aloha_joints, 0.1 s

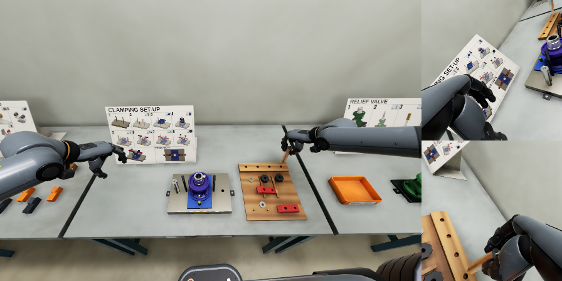R joints 88 92 -121 109 93 -13 3, 551 -382 148, 0 -1 -100, 89 45 0, 13, tips 16 31 123, 25 60 125, 6 61 125, -14 42 57. L joints -27 93 12 132 80 -40 7, 459 320 223, 0 0 -100, -85 53 0, 57, tips 17 -10 124, 27 -84 125, 6 -84 125, -13 -40 67. Torso joints 791. Base. Head -4 47. Camera 131 -6 688, 68 -4 -73, -6 -100 0
[-0.465, 1.622, 0.204, 2.311, 1.394, -0.701, 0.118, 0.60, 0.017, -0.010, 0.124, 0.027, -0.084, 0.125, 0.006, -0.084, 0.125, -0.013, -0.040, 0.067, 1.539, 1.614, -2.112, 1.910, 1.615, -0.232, 0.046, 0.13, 0.016, 0.031, 0.123, 0.025, 0.060, 0.125, 0.006, 0.061, 0.125, -0.014, 0.042, 0.057, 0.791, 0.000, 0.000, 0.000, -0.064, 0.819]

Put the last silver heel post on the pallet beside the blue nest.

[-0.468, 1.622, 0.204, 2.311, 1.392, -0.698, 0.117, 0.60, 0.017, -0.009, 0.124, 0.027, -0.084, 0.125, 0.006, -0.084, 0.125, -0.013, -0.040, 0.067, 1.391, 1.638, -1.985, 1.996, 1.162, -0.236, 0.480, 0.00, 0.019, 0.053, 0.115, 0.024, 0.049, 0.121, 0.006, 0.050, 0.119, -0.013, 0.043, 0.056, 0.792, 0.000, 0.000, 0.000, -0.065, 0.819]
